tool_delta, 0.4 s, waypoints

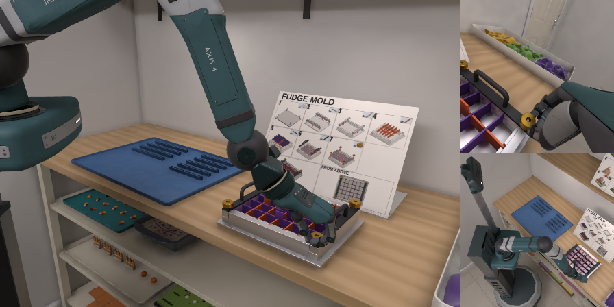R 169 396 631, 15 95 28, 87 1 -49, 5, tips 13 37 122, 21 66 126, 6 49 119. Base. Camera 1309, 0 33 95, 100 0 0

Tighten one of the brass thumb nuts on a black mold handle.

R506502501500500498495t502502500i500498499m500501500 B500500500
